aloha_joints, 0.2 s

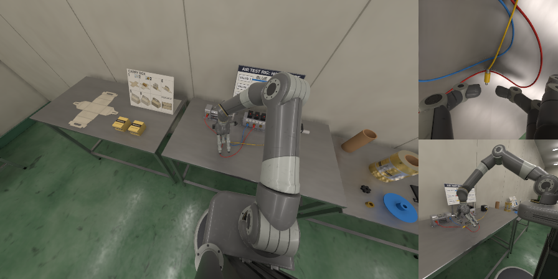R joints 0 54 28 97 -48 45 -164, 593 199 53, 0 0 -100, -94 -33 0, 27, tips 0 -26 158, 30 123 159, 0 24 160, -30 125 157. Torso joints 881. Base. Camera 10 170 888, 55 11 -83, 19 -98 0
[0.006, 0.937, 0.482, 1.696, -0.843, 0.781, -2.859, 0.18, 0.000, -0.026, 0.158, 0.030, 0.123, 0.159, 0.000, 0.024, 0.160, -0.030, 0.125, 0.157, 0.881, 0.000, 0.000, 0.000]

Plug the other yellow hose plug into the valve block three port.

[-0.019, 0.964, 0.464, 1.686, -0.844, 0.756, -2.805, 0.17, 0.000, -0.026, 0.157, 0.030, 0.125, 0.156, 0.000, 0.024, 0.160, -0.030, 0.125, 0.157, 0.881, 0.000, 0.000, 0.000]
